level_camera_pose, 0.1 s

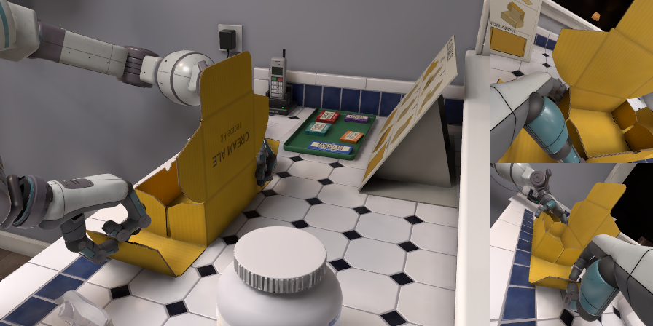R -185 418 630, 26 94 22, 71 -34 61, 0, tips 24 43 134, 28 67 136, 8 54 92. L -42 422 927, -36 56 -75, -92 -8 38, 119, tips 22 22 146, 30 -136 149, 6 -136 150. Base. Camera 474, 0 41 91, 100 0 0
R454604408526594522571466561000t500500500i500500500m500500500 L490605482464556425408492538119t500500500i500500500m500500500 B500500500

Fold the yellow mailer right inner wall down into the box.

R454602408523595520572469562000t501503498i501497498m500500498 L490606482464556425408491538119t499497501i499505502m500503501
